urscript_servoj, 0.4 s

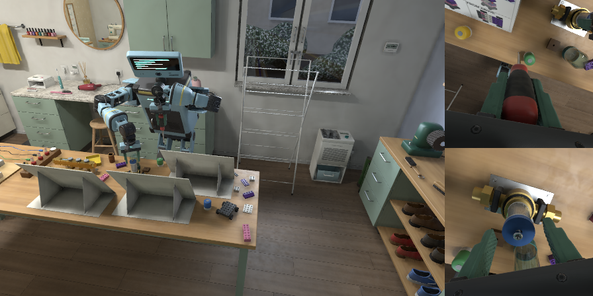R joints 119 8 -105 73 -79 78 -151, 545 -10 148, 0 0 -100, 57 -82 0, 60. L joints 131 35 -81 110 112 -103 91, 405 135 353, -1 0 -100, 21 -98 0, 29. Torso joints 446. Base. Camera 1727 797 1057, -84 -18 -52, -23 97 3
servoj([2.0699, 0.1312, -1.8395, 1.2741, -1.3850, 1.3638, -2.6361]) # right
rq_move(116) # right
servoj([2.2829, 0.6173, -1.4079, 1.9277, 1.9618, -1.8008, 1.5858]) # left
rq_move(188) # left
set_torso([0.446])
set_base([0.000, 0.000, 0.0000])

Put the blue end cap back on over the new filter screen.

servoj([2.0938, 0.1515, -1.8263, 1.3023, -1.3729, 1.3834, -2.6299]) # right
rq_move(93) # right
rq_move(255) # left
